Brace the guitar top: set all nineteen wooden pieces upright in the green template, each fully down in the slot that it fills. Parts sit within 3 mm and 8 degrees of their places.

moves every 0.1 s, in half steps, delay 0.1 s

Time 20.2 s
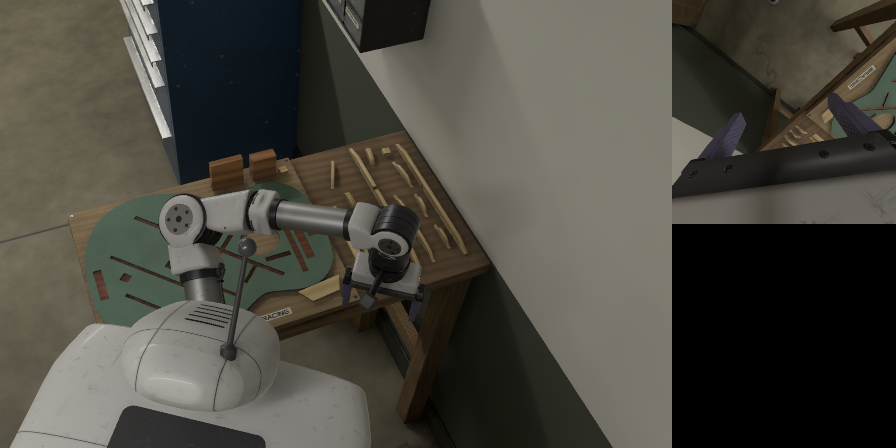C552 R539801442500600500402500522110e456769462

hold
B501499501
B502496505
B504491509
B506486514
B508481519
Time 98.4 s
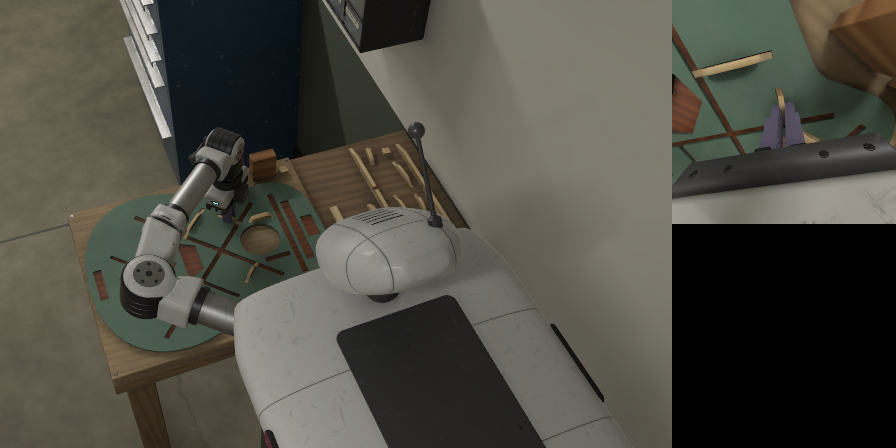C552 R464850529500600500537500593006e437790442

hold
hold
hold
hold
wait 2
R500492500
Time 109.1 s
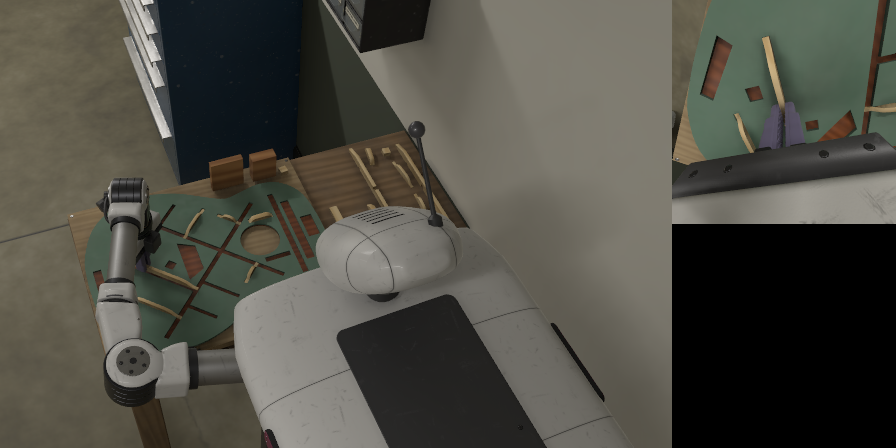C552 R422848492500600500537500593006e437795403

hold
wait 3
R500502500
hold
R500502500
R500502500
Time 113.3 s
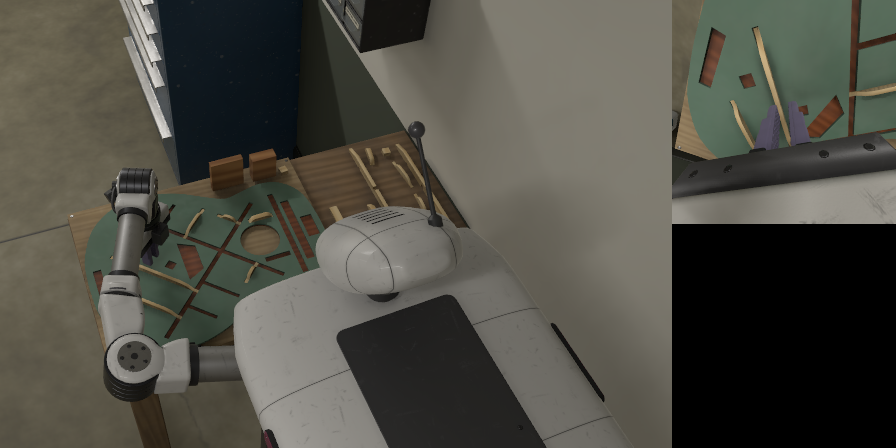C552 R432841494500600500542500591014e437790404

R593500522500514500500
R595500522500512500500
R593500522500512500500
R591500522500512500500
R591502520500512498500e494500544
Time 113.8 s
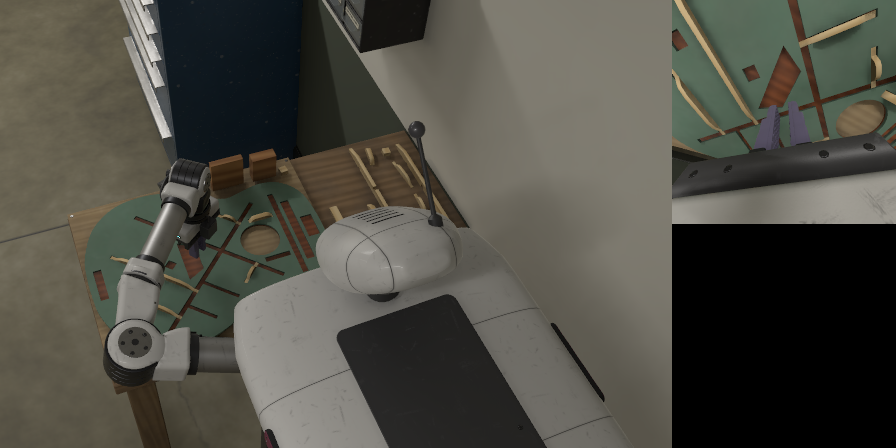C552 R455841499499600500551500586014e436787412

R593502520500514498500e494500548
R591500522500514498500e498494554
R591498522500512500500e501490560
R593500520500512500500
R593500520500514498500
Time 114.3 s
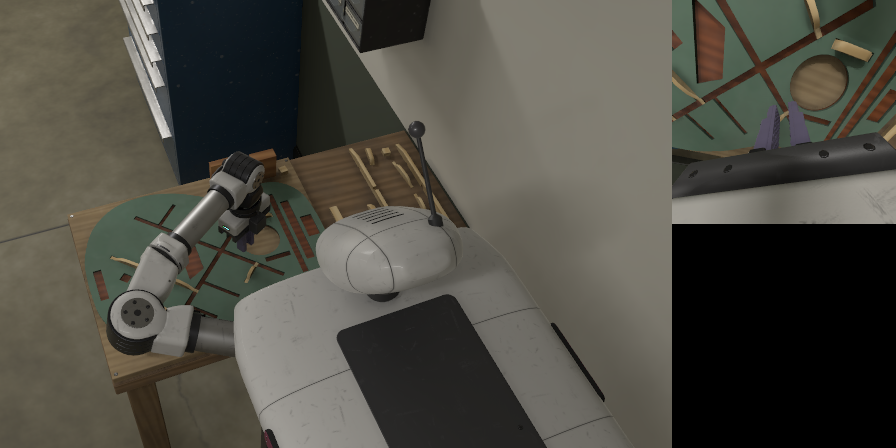C552 R483841505499600500562500578014e436786427

R591500520500512498500
R591500520500512500500
R593500520500512500500
R593500522500514498500
R593500522500514498500e528494587
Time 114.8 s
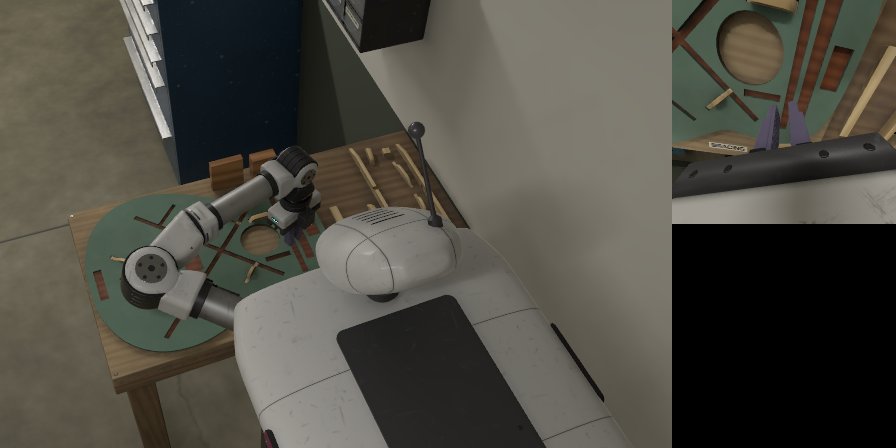C552 R505841510499600500570500571014e441781448

R591500522500512500500e534494588
R591500522500512500500e540490588
R593498522500512500500e546490586
R593498522500512498500
R591502522500512498500
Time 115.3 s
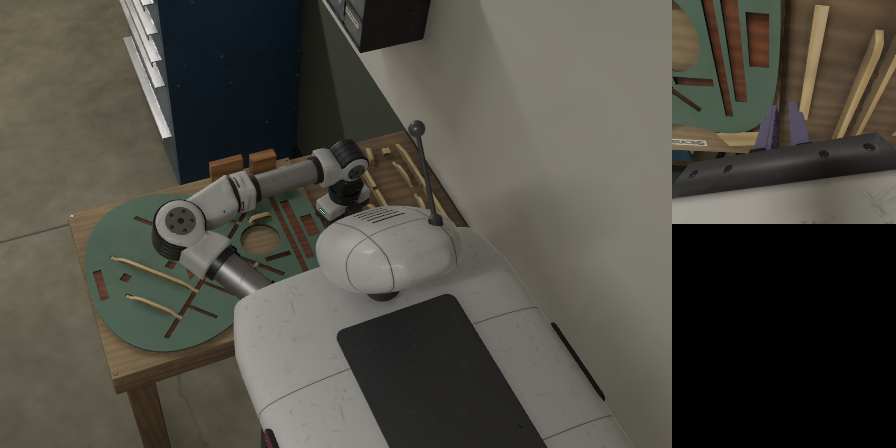C552 R530840515499600500578501562014e453779472

R591502522502512500500
R593500520502514500500
R593500520500514500500
R593500520500512498500
R591500522500512498500
